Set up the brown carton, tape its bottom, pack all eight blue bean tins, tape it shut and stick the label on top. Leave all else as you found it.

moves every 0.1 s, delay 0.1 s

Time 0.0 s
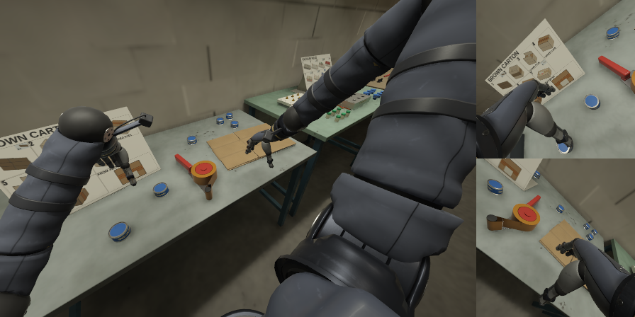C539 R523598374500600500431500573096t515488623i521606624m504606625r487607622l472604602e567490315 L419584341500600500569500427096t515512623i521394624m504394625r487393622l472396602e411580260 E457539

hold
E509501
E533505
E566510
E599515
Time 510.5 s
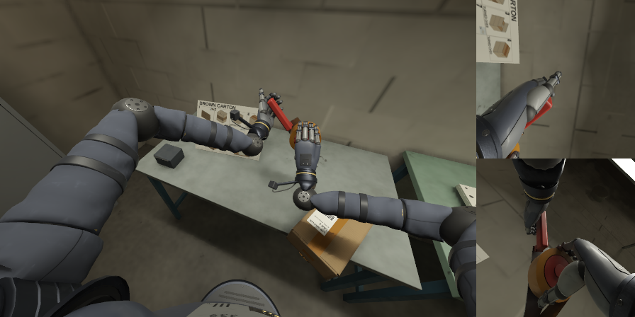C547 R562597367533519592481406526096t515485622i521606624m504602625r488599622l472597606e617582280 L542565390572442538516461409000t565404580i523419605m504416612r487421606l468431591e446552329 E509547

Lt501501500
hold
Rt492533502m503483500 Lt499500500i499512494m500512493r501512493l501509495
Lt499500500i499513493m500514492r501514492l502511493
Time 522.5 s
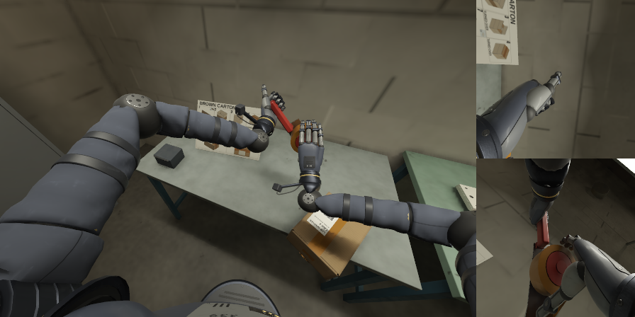C547 R564600367529521593483405527096t515471614i521622614m504623615r487623611l471619591e619582277 L544562391572444542521460411000t564405580i522452571m505451572r488454570l471453570e448549329 E509547

Ri500486509m500487508r500488508l500489508
Ri500484506m500487505r500487504l500490507
Rt500502501i500498500m500488503r500487503l500491506
Rt500504503i500501499m500489502r500489501l500492505 Lm500500496
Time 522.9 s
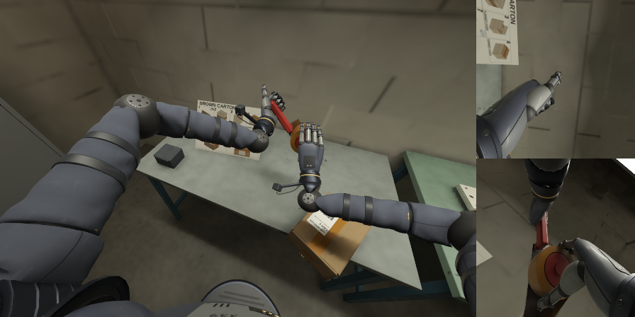C547 R564599367529521593483405527096t515482620i521607623m504606625r487606621l472605602e619582277 L544563391572444542522461411000t564405580i522452571m505451572r488454570l471453570e448550329 E509547

Rt500506503m500499500r500487500l501493504
Rt500508503i500503499r500500501l501491504
Rt500516503i500494502m500494501r500502500l500503499
Rt500531504i499485504m500487501 Lr500500497
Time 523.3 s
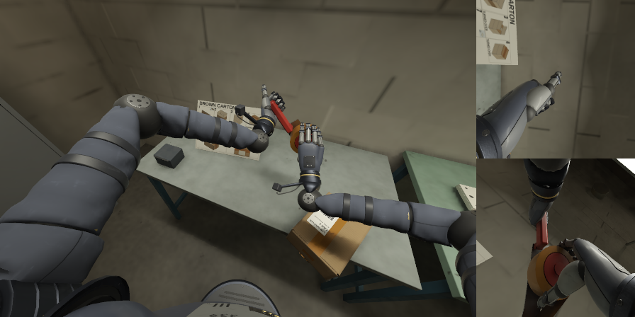C547 R564600367529521593482405527096t516485622i521611621m504606625r487603621l472595607e619582277 L544562391572444542522461410000t565405580i522452571m505451572r488455570l471453570e448550329 E509547

Rt500542502i499478505m500480501r501491502
Rt500538501m500479501r501488502
Rt500543503i499475507m501474500l500497502
Rt500543502
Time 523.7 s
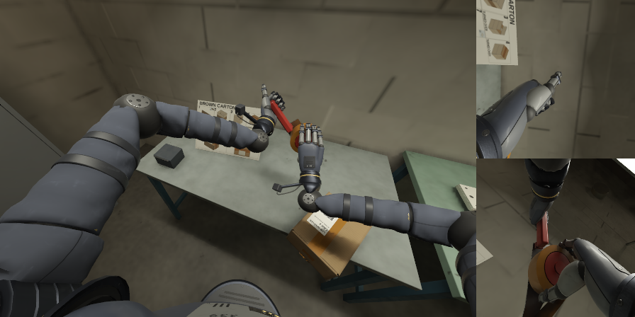C547 R564600367529521593482405527096t516491623i521607622m503607625r487603621l472601604e619582277 L544562391572444542522461411000t565405580i522452571m505451572r488455570l471453570e448549329 E509547

Ri499475506r502490502 L500499499
Rm501477500r502492501 Li500500497
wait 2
Li500500498m500500498r500500498
Li500498503m500498504r500498503l500500499
Li500496507m500495509r500497507l500499499
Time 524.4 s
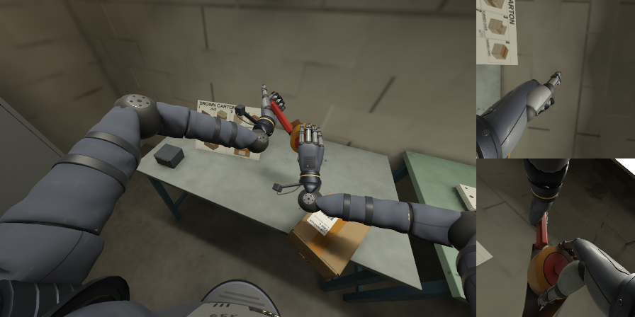C547 R564600367528521594482405526096t516487623i522607623m504604625r487601622l472598606e619582277 L544562391572444542522461410000t565405580i522452571m505451572r488455570l471453570e448550329 E509547

Rt499548503i498477505 Li500494509m500493510r500494508
Li500494508m500494510r500494508l500499499
Rt495548503 Li500495505l500499498
Li500498501m500499503r500499502
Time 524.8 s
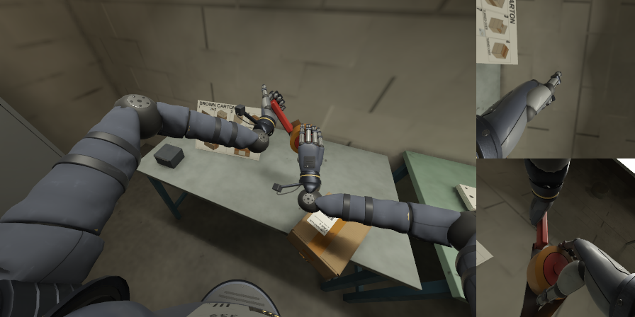C547 R564600367528521594483405527096t518486623i521607623m503604626r487601622l472598606e619582277 L544562391571444542521460411000t565405580i522447580m505445583r488449578l471452571e449550329 E509547

Ll499499497
Lm500500499
Rt494548503i499478505m501479499r502493501
L498500498t500499500l500499497
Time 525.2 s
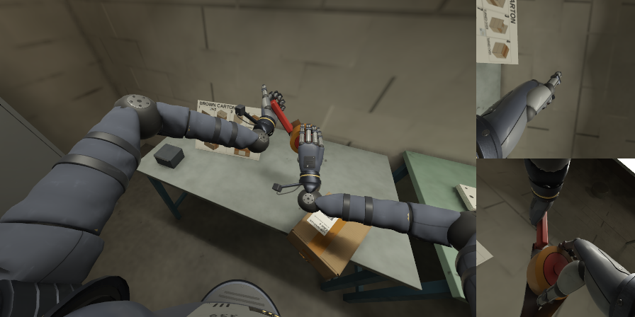C547 R564600367528521593483405527096t517486623i521607624m503604626r487601622l472598606e619582277 L544562391571444542521460411000t564405580i522445581m505444586r488448581l471452571e449550329 E509547

L496502497499500500500
L497503496
L499503496t499500500l500499496
L502502497t498499500
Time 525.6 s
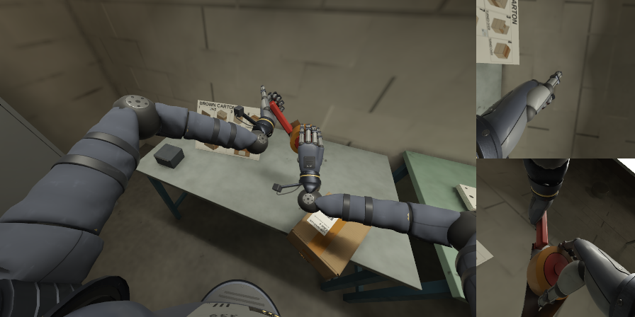C547 R564600367528521594483405527096t515486622i521607624m504604626r487601622l472598606e619582277 L543563390571443542521460411000t566405580i522445581m505444585r488448581l471451571e448550329 E509547

L504502497
L504502497l500499495
L502502497t499500500
Li500505491m500506490r500505491l500499498
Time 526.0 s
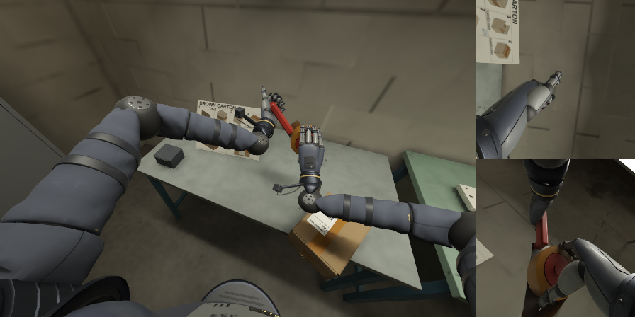C547 R564600367528522593483405527096t514485622i521607624m503603626r487601622l472598606e619582277 L543563390571443542521460411000t565404580i522445581m505444585r488448580l471451571e448551329 E509547

Rt498549503i500480504r503493501 Li500506489m500507488r500506488l500500499
Li500506489m500506488r499505488l499500500
Li500500501m500500501r499500500
Li500500499m500500499r500500499l500500499
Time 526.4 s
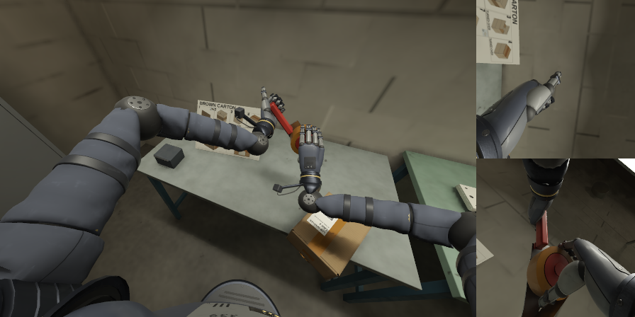C547 R564600367528522593483405527096t513485622i521605624m504603625r487601622l472598606e619582277 L543564390571444542521460411000t564404580i522450572m505450574r488454571l471451571e448551329 E509547

Li500500499
Rt500549503i499483504r502493501 Li500500498m500500498r500500498
Lm500500499r500500499
Li500498508m500497507r500497506l500498504
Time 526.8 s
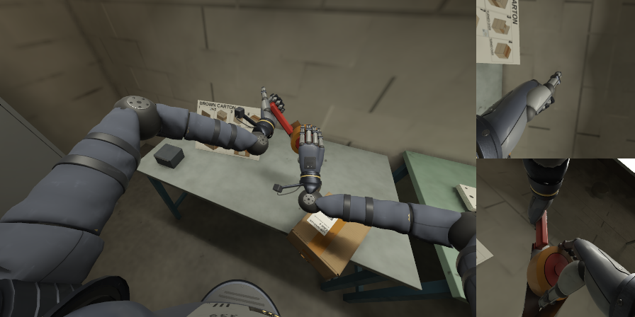C547 R564600367529521593483405527096t513485622i521605624m504603625r487601622l472598606e619582277 L543564390571444542521460411000t564405580i522450573m505450574r488454572l471451572e448550329 E509547

Li500486523m500486526r500488523l499490514
Li501474529m500473533r499471532l498484517
Rt501549503 Li501477520m500469527l498483513
Lr499481511l498487507
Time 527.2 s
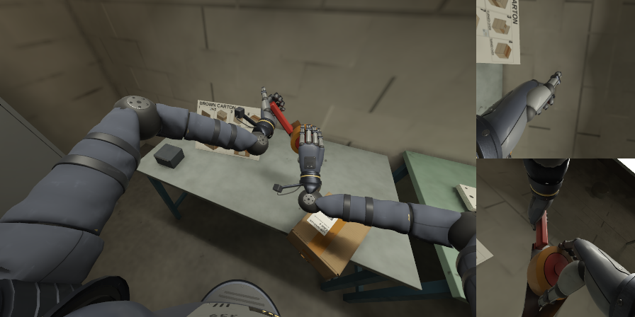C547 R564600367528521593483405527096t514486622i521606624m504604625r487601622l472598606e619582277 L544564389571444542521460411000t564405580i522438595m505439599r488442594l470442585e448550329 E509547

Li500491503m500490503r499492503l498491503
Ll499494502
L499500499m500499500l499498501
L496502500r500499500l501503499
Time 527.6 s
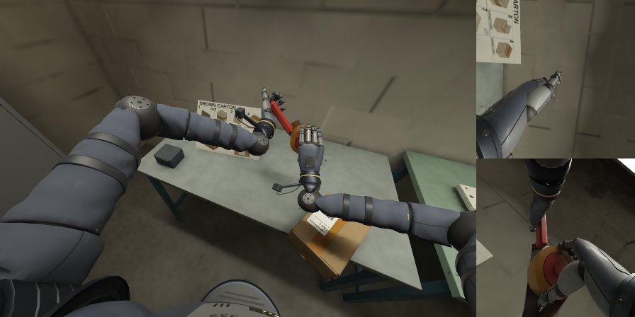C547 R564600367529521593483405527096t515486622i522606624m504604625r487601622l472598606e619582277 L544564389571444543521459411000t564404580i523421605m505417611r487422606l468428592e448551329 E509547

L492505500l501504499
L489507500
L490506500
L494503499
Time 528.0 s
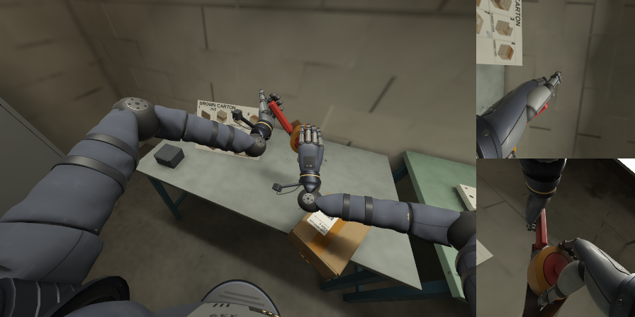C547 R564600367529521593483405527096t515486622i522606624m504604625r487601622l472598606e619582277 L541566389571444543521459411000t564404580i523419605m505416611r487422606l468431591e446552329 E509547

L498501499
hold
hold
L505501501501502500500
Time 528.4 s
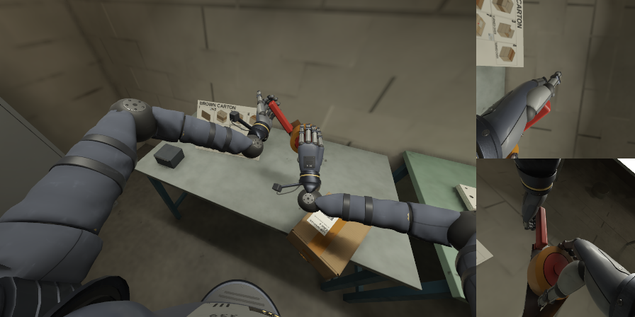C547 R564600367529521593483405527096t515486622i522606624m504604625r487601622l472598606e619582277 L540567389571444543521459411000t564404580i523419605m505416611r487422606l468431592e445552329 E509547

Rt499548503i497483504m501478499r502492501 L510501502501504501500
L512497501501504501500
L511492499
hold
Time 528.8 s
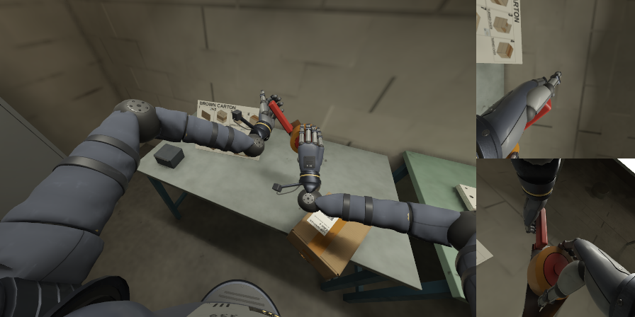C547 R564600367529521593483405527096t516486622i521606624m504604625r487601622l472598606e619582277 L543567390573444539517460410000t564404580i523419605m505416611r487422606l468431592e447552329 E509547

L502497498
hold
Li500513493m500514492r501514492l501511493
Rt495548503m502478500
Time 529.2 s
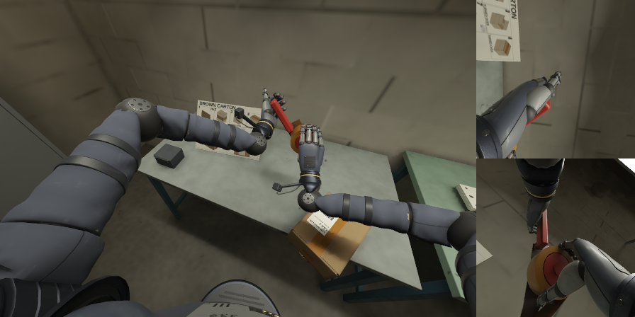C547 R564600367529521593483405527096t517486622i520606624m503603625r487601622l472598606e619582277 L545565390573444538517460410000t564404580i523419605m505416611r487422606l468431592e448552329 E509547

L501499499i500512492m500514492r501513492l501510493
Li499510491m500511490r501510490l501508492
Li499509491m500510490r500509490l501507491
Li500508490m500509489r500508489l500500501
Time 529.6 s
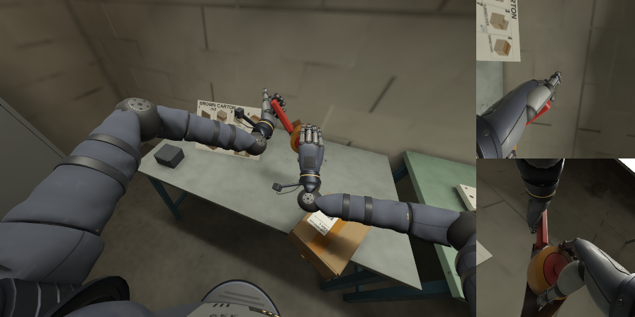C547 R564600367529521593484405527096t517486622i520606624m503603626r487601622l472598606e619582277 L545565390574444538517460410000t564404580i523435595m505434600r488438595l470444583e448552329 E509547

Rt494548503i500483505 Li500506490m500507489r500506489
Li500506490m500507489r500506489l500497503
Rt493548503 Li499500501m500507488r500504494
Lm500506488r500499502
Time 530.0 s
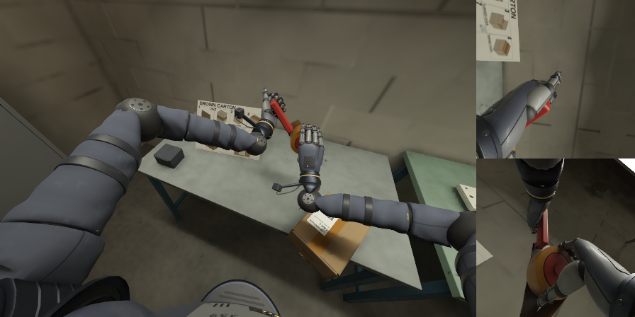C547 R564600367529522593484405527096t517485622i520609623m503603626r487600622l472598606e619582277 L545565390573444538517461410000t564404580i523444584m505445585r488447582l470444583e448552329 E509547

Li500500499m500500499r500500499l500501499
Li500501498m500501499l500502498
Rt492549503i501482504m502480499 Lm500501498r500501498
Li500502497m500501497r500501498l500502498
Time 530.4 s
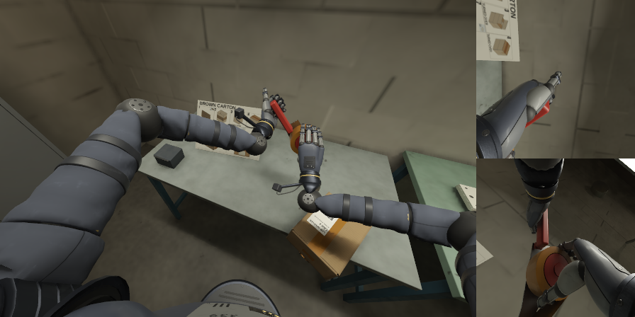C547 R564600367528522593484405527096t516485622i520608623m503602626r488600622l472598606e619582277 L545565390573443538517461410000t565405580i522444584m505447582r488448581l470444582e448552329 E509547

Li500502496m500501496r500501497l500502497
hold
Li500502497r500501497l500502498
Li500502497m500501496
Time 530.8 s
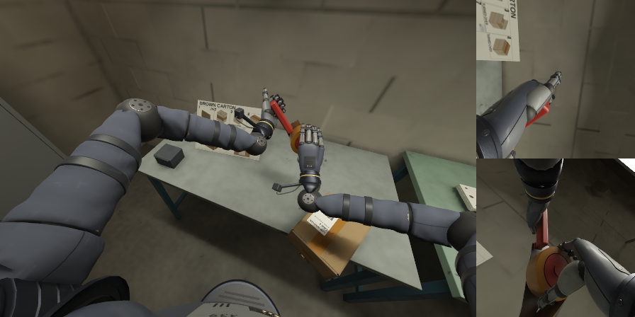C547 R564600367528522593484405527096t515484622i520609623m504602626r488600622l472598606e619582277 L545565390573443538517461410000t565405580i522445583m505448581r488449580l470447579e448552329 E509547

Lr500501497l500501499
Li500502497l500501499
Li500501500m500501500r500501500l500500501
Li500493511m500493514r500496511l500497504
Li500482519m500476527r499480524l499489510
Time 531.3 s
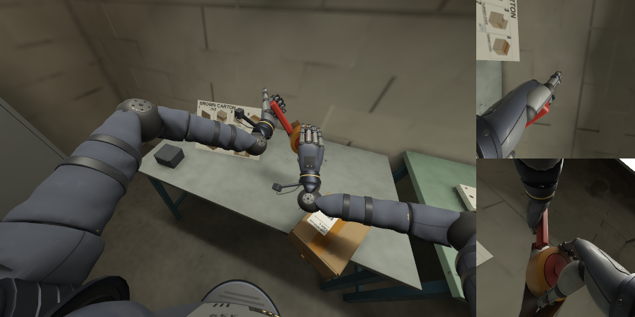C547 R564600367528522593484405527096t515484622i520609623m504602626r488599622l472598606e619582277 L545565390573443538516461409000t565405580i522446582m505448581r488449579l470448578e448552329 E509547

Ri501483505m501481499r500494501 Li501477519m500474525r499475523l499488509
Li501486509m500480514r499483512l499491506
Li501489504m500487505r499488504l499493504
Lr500494502l499495503
